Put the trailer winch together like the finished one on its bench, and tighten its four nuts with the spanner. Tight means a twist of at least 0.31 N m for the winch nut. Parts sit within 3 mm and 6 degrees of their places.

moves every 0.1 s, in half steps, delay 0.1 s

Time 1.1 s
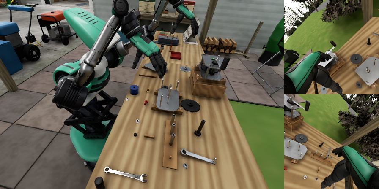C538 R504569371500600500594500465096t515488623i521606624m504606625r487607622l472604602e436584346 L554555451499600500406499535096t515512623i521394624m504394625r487393622l472396602e506574503

hold
L499500504
L501502508
L504506521
L508510534e508510534
L511514551
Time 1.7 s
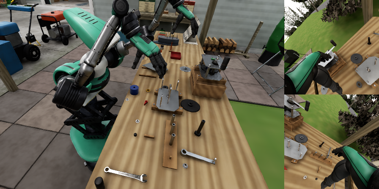C538 R504569370500600500594500465096t515488623i521606624m504606625r487607622l472604602e436584346 L555556453499600500406499535096t515512623i521394624m504394625r487393622l472396602e507576507

R498498502 L513518563e509518561
L515522572e505518572
L515522576e498514579
L514524578e492512578
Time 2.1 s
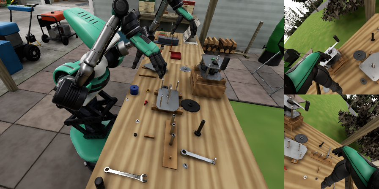C538 R504569371500600500594500465096t515488623i521606624m504606625r487607622l472604602e436584346 L558560466500600500406499535096t515512623i521394624m504394625r487393622l472396602e508579521

L516524578e486512577
L516524578e481512572
L516520576
L516522576
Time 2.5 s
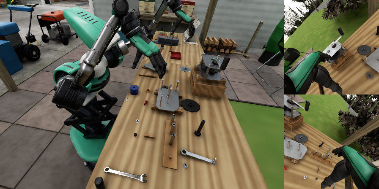C538 R504569371500600500594500465096t515488623i521606624m504606625r487607622l472604602e436584346 L561565482499600500407499535096t515512623i521394624m504394625r487393622l472396602e505582535

L516520576
L516522576
L515522574e486520542
L514518566
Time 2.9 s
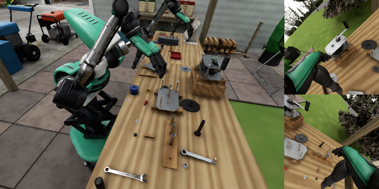C538 R504569371500600500594500465096t515488623i521606624m504606625r487607622l472604602e436584346 L565570498499600500407499535096t515512623i521394624m504394625r487393622l472396602e503587544

L510516555
L509512540
L505508525
L502502513
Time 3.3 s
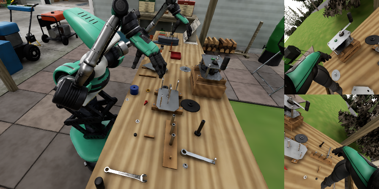C538 R504569371500600500594500465096t515488623i521606624m504606625r487607622l472604602e436584346 L567573508499600500407499536096t515512623i521394624m504394625r487393622l472396602e501590548

hold
L500498502
hold
hold
L500502500
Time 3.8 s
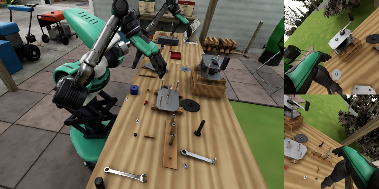C538 R504569371500600500594500465096t515488623i521606624m504606625r487607622l472604602e436584346 L567573509499600500406499535096t515512623i521394624m504394625r487393622l472396602e501590548

L500508500498500498500
L500520498497500493500
L503532496496500491500
L505548495496500487500
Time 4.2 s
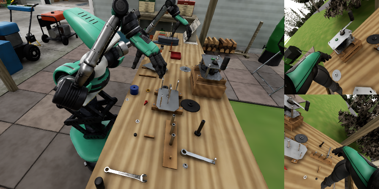C538 R504569371500600500594500465096t515488623i521606624m504606625r487607622l472604602e436584346 L567576509502600499406502535096t515512623i521394624m504394625r487393622l472396602e501592550

L505560493495500483500
L505570493491500480500
L505574493489500480500
L507578493489500480500
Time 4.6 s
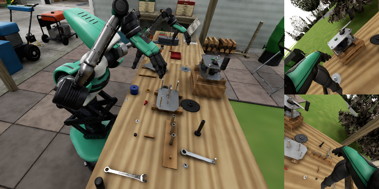C538 R504569371500600500594500465096t515488623i521606624m504606625r487607622l472604602e436584346 L570591507517598494408518535096t515512623i521394624m504394625r487393622l472396602e493604563

L508580491491500480500
L507578493491500480500
L507574493491500480500
L505564495493500482500
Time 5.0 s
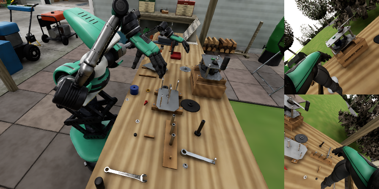C538 R504569371500600500594500465096t515488623i521606624m504606625r487607622l472604602e436584346 L572605505529595489411531533096t515512623i521394624m504394625r487393622l472396602e485609570

L505552495495502485500
L503536496496502489500
L502524498497500493500
L500512500
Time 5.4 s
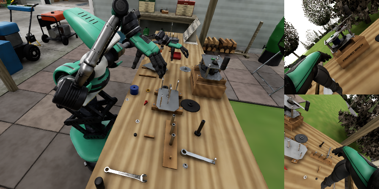C538 R504569371500600500594500465096t515488623i521606624m504606625r487607622l472604602e436584346 L573615504538591486415541533096t515512623i521394624m504394625r487393622l472396602e476611575

L500504500498500500500
hold
L500500500
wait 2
Ri501500500r500489501l500498501
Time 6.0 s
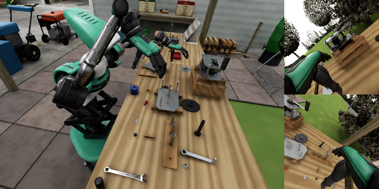C538 R504569371500600500594500465096t515488623i521606624m504606625r487607622l472604602e436584346 L573616504538591485415541532096t515512623i521394624m504394625r487393622l472396602e475611575

Ri502500500m501500500r500458494l502476507
Ri502500500m502500500r502437467l506446496
Rr503451448l507440468
Rl505463455
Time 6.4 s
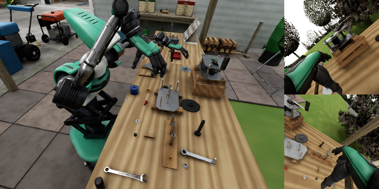C538 R504569371500600500594500465096t515488623i523605624m505606625r488561612l474575609e436584346 L573616504538591485415541532096t515512623i521394624m504394625r487393622l472396602e475611575

Rl501490466
hold
Rr500500498l500502495
Rr500501496l501501497
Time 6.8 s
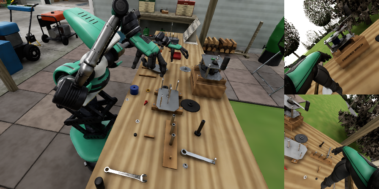C538 R504569371500600500594500465096t515488623i523606624m506606625r490540570l478538563e436584346 L573616504538591485415541532096t515512623i521394624m504394625r487393622l472396602e475611575

Li501500500r500511501l500502501
Rr500500498 Li502500500m501500500r500542494l502524507
Rr500500499 Li502500500m502500500r502563467l506554496
Lr503549448l507560468
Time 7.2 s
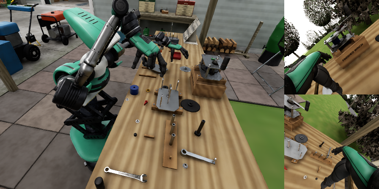C538 R504569371500600500594500465096t515488623i523606624m506606625r490540567l479539560e436584346 L573616504538591485415541532096t515512623i523395624m505394625r487425619l473412608e475611575

Ll505537455
Ll501510466
Ll500500486
Lt500499500m500501500r500500498l500498495
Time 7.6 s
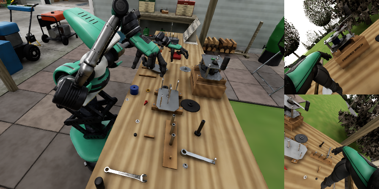C538 R504569371500600500594500465096t515488623i523606624m506606625r490540566l479539560e436584346 L573616504538591485415541532096t515512623i523394624m506394625r490460571l479462566e475611575

L498498498r500499496l500499497
L498496491502500502500i500503501
L496494477503500505500t500496501m500501500
L495490462505502507500t500497501
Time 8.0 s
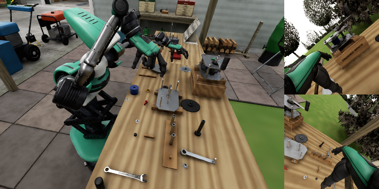C538 R504569371500600500594500465096t515488623i523606624m506606625r490540566l479539560e436584346 L573615503537592486414540533096t515511623i523396625m506395625r490459567l478461560e477611574

L494488446504504511500t500495501i501504500m500505500
L492484431505504515500i501504500e562488461
L492484421507504518500t500494500i500505500m500505500
L491480417509504518500t500495500i500505500m500506500
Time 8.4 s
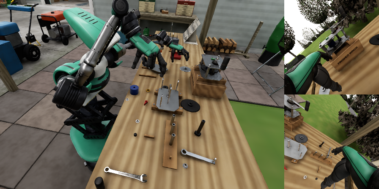C538 R504569371500600500594500465096t515488623i523606624m506606625r490540566l479539560e436584346 L571614493530594488412533535091t515506624i524401625m506399625r490459567l478461560e486610569

L489486417509504520500t500495500i500505500
L491482415509504518500t500495500i500505500m500505500e564474428
L491482415509504518500t500495500i500505500m500505500
L489480415509504518500t500494500i500506500m500506500
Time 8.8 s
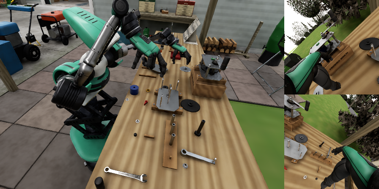C538 R504569371500600500594500465096t515488623i523606624m506606625r490540566l479539560e435584346 L569610474516599494410517540077t515498624i524408625m506406625r490459567l478461560e503605552

L489484417509504518500t500495500i500505500m500509500
L491482417507502516500t500495500i500505500m501505500
L497488416506500513500t500495500i500505500m501505500e531470418
L503496417504500509500t500496500i500504500m500504500
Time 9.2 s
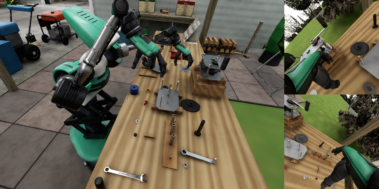C538 R504569371500600500594500465096t515488623i523606624m506606625r490540566l479539560e436584346 L567607457503600499409503542063t515492624i524415625m506414625r490459567l478461560e511599534

L511504419503498507500t500493500i500503500m500504500r500500499l501500499
L517502418500496502500t501478497i499511499m499511498r500500497l501500497
L519508420t500495500i500503500m500503500r500500499l501500500
L521510420498496498500t500506500i500497500m500498500r500500501l500500501
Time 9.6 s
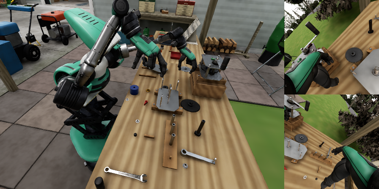C538 R504569371500600500594500465096t515488623i523606624m506606625r490540566l479539560e436584346 L569607442498600501409498541047t515482624i523421625m506420625r490459565l479461559e515596522

L521512418498494498500
L521510417498494498500i500497500e497486418
L520514422500494498500
L519518430
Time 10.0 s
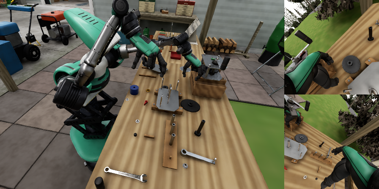C538 R504569371500600500594500465096t515488623i523606624m506606625r490540566l479539560e436584346 L573609425498600501408498538054t515487624i523418625m506419625r490459566l479461560e515595505

L516536444498496498500
L515556460
L513570476
L511576484
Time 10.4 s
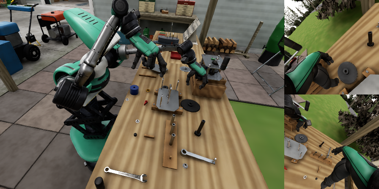C538 R504569370500600500594500465096t515488623i523606624m506606625r490540566l479539560e436584346 L576616413499600501407499536055t515488624i523418625m506418625r490459566l479461560e514596493

L508570489
L505560493500500500500e504522503
L503542494
L501526496
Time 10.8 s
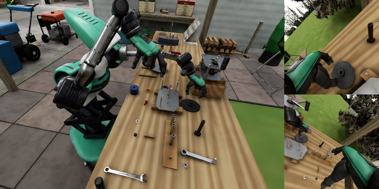C538 R504569371500600500594500465096t515488623i523606624m506606625r490540566l479539560e436584346 L578631411499600501407499535055t515488624i523418625m506418625r490459566l479461560e515603493

L500516498
hold
hold
hold
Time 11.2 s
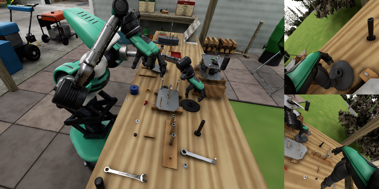C538 R504569370500600500594500465096t515488623i523606624m506606625r490540566l479539560e436584346 L579635410499600501406499535055t515488624i523418625m506418625r490459566l479461560e515604493

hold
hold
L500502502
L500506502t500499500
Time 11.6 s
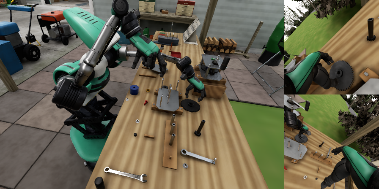C538 R504569371500600500594500465096t515488623i523606624m506606625r490540566l479539560e436584346 L579635410499600500406499535055t515488624i523418625m506418625r490459566l479461560e515604493

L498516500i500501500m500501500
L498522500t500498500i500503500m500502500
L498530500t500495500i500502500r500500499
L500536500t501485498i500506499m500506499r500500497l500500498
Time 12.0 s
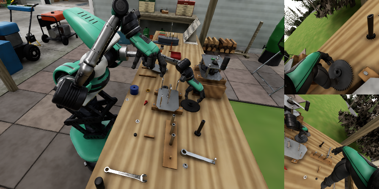C538 R504569371500600500594500465096t515488623i523606624m506606625r490540566l479539560e436584346 L578639410499600500406499535050t515485624i523420625m506420625r490459566l479461560e516606494

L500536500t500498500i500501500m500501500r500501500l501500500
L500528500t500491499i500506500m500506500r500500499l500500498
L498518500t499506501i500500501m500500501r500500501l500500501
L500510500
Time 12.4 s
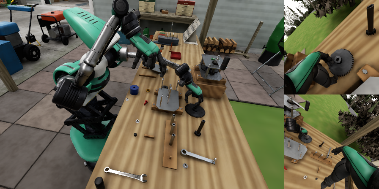C538 R504569371500600500594500465096t515488623i523606624m506606625r490540566l479539560e436584346 L578645410499600500407499535037t515477623i523425625m506425625r490460565l479461558e516609494

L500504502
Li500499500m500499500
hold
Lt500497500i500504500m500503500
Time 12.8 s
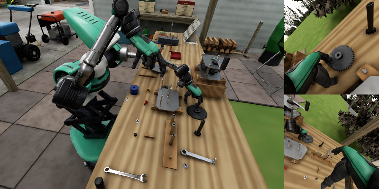C538 R504569371500600500594500465096t515488623i523606624m506606625r490540566l479539560e436584346 L578646410499600500407499535045t515483624i523423626m506423625r490460566l479461559e516610495

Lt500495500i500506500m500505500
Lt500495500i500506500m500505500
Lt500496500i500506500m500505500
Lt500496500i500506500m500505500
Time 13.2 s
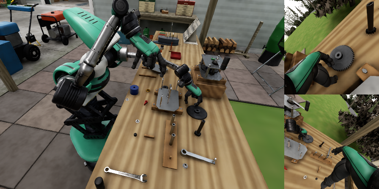C538 R504569371500600500594500465096t515488623i523606624m506606625r490540566l479539560e436584346 L578646410499600500406499535034t515478624i523430626m506429625r490460566l479461559e516610495

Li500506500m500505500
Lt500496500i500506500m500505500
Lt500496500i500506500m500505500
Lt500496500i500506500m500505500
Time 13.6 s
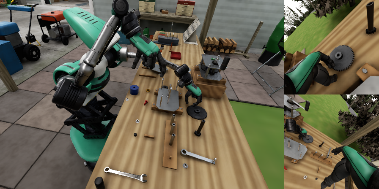C538 R504569371500600500594500465096t515488623i523606624m506606625r490540566l479539560e436584346 L578646410499600500406499535024t515474624i523437626m506434625r490460566l479461559e516610495

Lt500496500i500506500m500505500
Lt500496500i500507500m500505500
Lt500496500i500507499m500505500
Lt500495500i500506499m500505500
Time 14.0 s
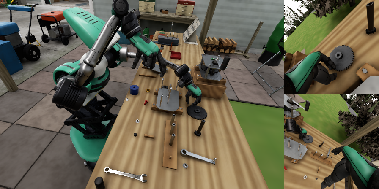C538 R504569371500600500594500465096t515488623i523606624m506606625r490540566l479539560e436584346 L578646410499600500406499535010t515469624i524446626m506442625r490460566l479461559e516610495

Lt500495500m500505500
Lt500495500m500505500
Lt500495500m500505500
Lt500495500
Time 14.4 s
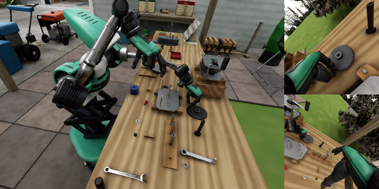C538 R504569371500600500594500465096t515488623i523606624m506606625r490540566l479539560e436584346 L578646410499600500406499535000t515464624i524450625m506447626r490460566l479461559e516610495

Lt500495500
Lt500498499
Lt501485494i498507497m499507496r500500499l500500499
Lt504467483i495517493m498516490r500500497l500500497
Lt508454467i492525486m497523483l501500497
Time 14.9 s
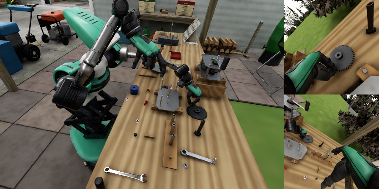C538 R504569371500600500594500465096t515488623i523606624m506606625r490540566l479539560e436584346 L578646410499600500406499535000t515459624i524450625m506450625r490460565l479461559e516610495

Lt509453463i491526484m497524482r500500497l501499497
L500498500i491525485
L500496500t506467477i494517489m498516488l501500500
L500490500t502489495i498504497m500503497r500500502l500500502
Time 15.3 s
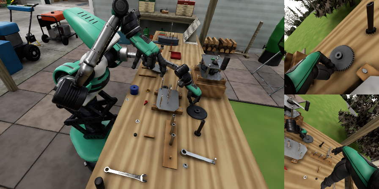C538 R504569371500600500594500465096t515488623i523606624m506606625r490540566l479539560e436584346 L578646410499600500406499535000t515452621i524453624m506453623r490460562l479460556e516610495

L498482500t500512503i500489501m501488502l500501504
L498476498t500508503i500496501m500494502
L501472492500502500500t499513503i501493501m500492502r500500502l500500502
L504472487500506500500t499507501i500497500m500497501
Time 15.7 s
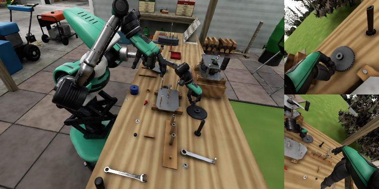C538 R504569371500600500594500465096t515488623i523606624m506606625r490540566l479539560e436584346 L578643410499600500406499535000t516458623i524445625m506445625r491460564l479461559e516609494

L509480475500512500500t500509500i499492500m500492500r500500502
L512490468500518500500t500502500i499499500m500499500
L513494462500520500500t500506500i500495500m500494500
L515496460500522500500t500502500i500498500m500498500
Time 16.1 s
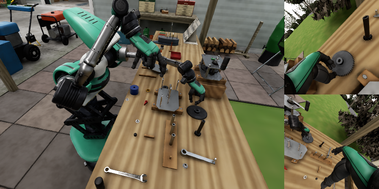C538 R504569371500600500594500465096t515488623i523606624m506606625r490540566l479539560e436584346 L581639405499600501410498544013t515467624i524440626m506439626r491460566l479461560e513606485

L515498460498520498500t500508500i500492500m500492500
L515502464498518498500t500502500i500498500m500498500
L511512476498514498500t500506500i500494500m500494500
L505522485500508498500t500510500i500490500m500491500
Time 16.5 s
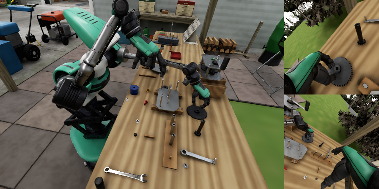C538 R504569371500600500594500465096t515488623i523606624m506606625r490540566l479539560e436584346 L584639397499600501417499556024t515473624i524434626m506433626r491460566l479461560e507605472

L503528494m500491500
L502524498
L502518502500500500500
L500512502
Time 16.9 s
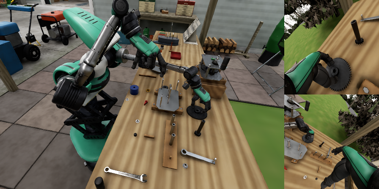C538 R504569371500600500594500465096t515488623i523606624m506606625r490540566l479539560e436584346 L584644396500600501419499558043t515482624i524424626m506424626r491460566l479461560e507607471

hold
hold
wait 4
L500496500
hold
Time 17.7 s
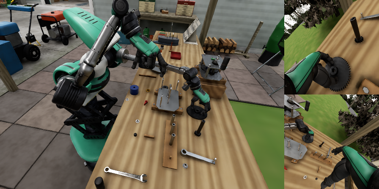C538 R504569371500600500594500465096t515488623i523606624m506606625r490540566l479539560e436584346 L584646396499600501419499558044t515483624i524424626m506424626r491460566l479461560e507608472

L498498500
hold
hold
L500500500
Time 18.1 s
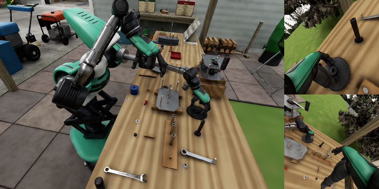C538 R504569371500600500594500465096t515488623i523606624m506606625r490540566l479539560e436584346 L584645396499600501419499558044t515483624i524424626m506424626r491460566l479461560e507608472

hold
L498502500
hold
L500502500
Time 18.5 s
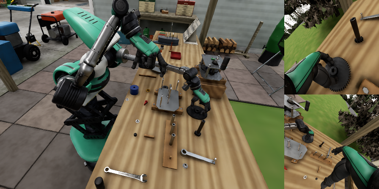C538 R504569370500600500594500465096t515488623i523606624m506606625r490540566l479539560e436584346 L584646396499600501419499558044t515483624i524424626m506424626r491460566l479461560e507608472

hold
L500500500
L500502500
hold
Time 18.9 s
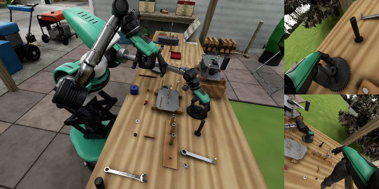C538 R504569370500600500594500465096t515488623i523606624m506606625r490540566l479539560e436584346 L584646396499600501419499558044t515483624i524424626m506424626r491460566l479461560e507608472

L500502500
hold
Lm500499500
L500500500
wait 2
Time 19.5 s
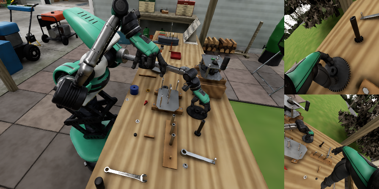C538 R504569371500600500594500465096t515488623i523606624m506606625r490540566l479539560e436584346 L584646396500600501419499558044t515483624i524424626m506424625r491460566l479461560e507608471

hold
Li500499500
hold
L498498502t500498500i500501500m500501500
Lt501493499i500504499m500503499r500500499l500500499
L498498502t501488498i499507499m500506498r500500497l500500497
Lt501484497i499508499m500508498
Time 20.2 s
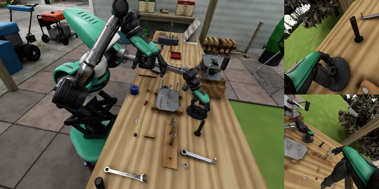C538 R504569370500600500594500465096t515488623i523606624m506606625r490540566l479539560e436584346 L584646396500600501419499558040t515480624i524426625m506425625r491460566l479461559e508608472

Lt500503501i500498501m500499501r499500501l500500501
Li501497501m500498502l500500502
Lt500500501i501500500m500500501
Lt500490498i500506499m500505499r500499498l500500498
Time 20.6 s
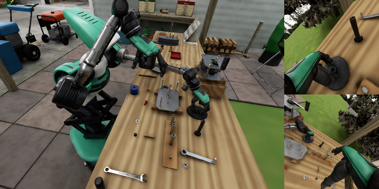C538 R504569371500600500594500465096t515488623i523606624m506606625r490540566l479539560e436584346 L584646396499600501419499558034t515477624i523428625m506427625r490460565l479461559e508609472

Lt500499500i500502500m500502500r500500501l500500501
Lt500499500r500500501l501500501
Lt500493498i500502499m500503499r500500499l501500500
Lt501485497i499507499m500507498r500500497l501500497
Lt501484496i499507499m500508498
